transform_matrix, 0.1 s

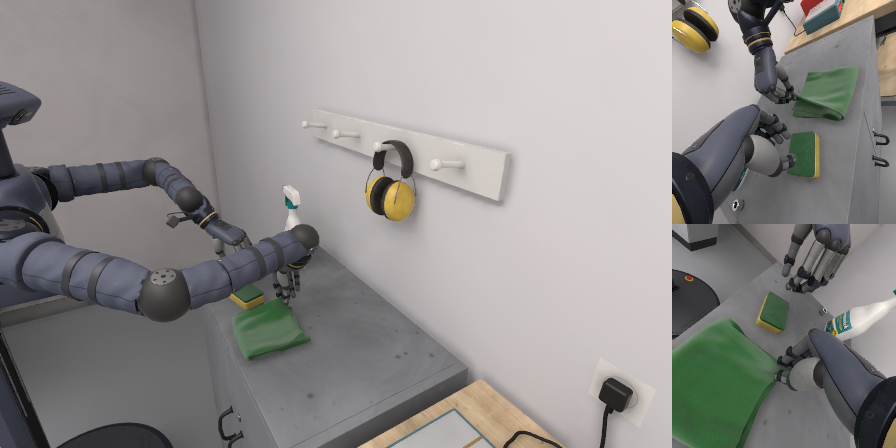R 597 -287 65, 0 -7 -100, -5 100 -7, 0, tips 15 39 126, 23 52 126, 4 50 126, -12 47 122, -27 49 109. L 513 -142 112, 9 -9 -99, -67 74 -13, 24, tips 15 -27 125, 21 -66 125, 4 -67 126, -12 -66 122, -28 -68 109. Camera 278 -1098 645, 47 79 -39, 86 -51 0
right matrix: -0.999 -0.048 0.003 0.597 -0.048 0.997 -0.068 -0.287 0.001 -0.068 -0.998 0.065; gripper: 0.000; thumb: 0.015 0.039 0.126; index: 0.023 0.052 0.126; middle: 0.004 0.050 0.126; ring: -0.012 0.047 0.122; little: -0.027 0.049 0.109
left matrix: -0.741 -0.666 0.085 0.513 -0.671 0.735 -0.092 -0.142 -0.001 -0.126 -0.992 0.112; gripper: 0.024; thumb: 0.015 -0.027 0.125; index: 0.021 -0.066 0.125; middle: 0.004 -0.067 0.126; ring: -0.012 -0.066 0.122; little: -0.028 -0.068 0.109

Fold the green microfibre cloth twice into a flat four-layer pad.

right matrix: -0.999 -0.048 0.002 0.598 -0.048 0.997 -0.068 -0.286 0.001 -0.068 -0.998 0.073; thumb: 0.016 0.056 0.120; index: 0.021 0.041 0.122; middle: 0.004 0.047 0.124
left matrix: -0.687 -0.720 0.099 0.527 -0.727 0.681 -0.093 -0.117 0.000 -0.135 -0.991 0.114; thumb: 0.015 -0.028 0.125; index: 0.021 -0.066 0.126; ring: -0.012 -0.066 0.121
